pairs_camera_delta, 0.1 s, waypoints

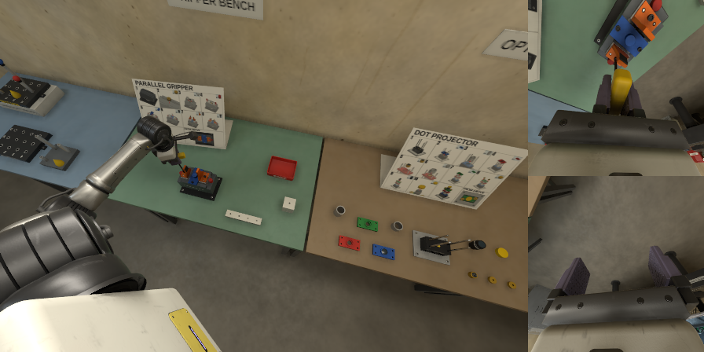R 469 445 376, 0 44 90, 71 63 -31, 94. L -340 -65 827, 0 44 90, 23 87 -43, 17. Base. Head 45 64. Camera 941, 0 -44 -90

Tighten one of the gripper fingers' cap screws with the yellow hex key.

R: position x=+0 y=+0 z=+0 | L: position x=+0 y=+2 z=+2 rotation rx=+0.2 ry=+18.6 rz=+38.3 grip=-10 | base forward=+0 left=+0 turn_left=+0.0 | head pan=-0.6 tilt=+0.0
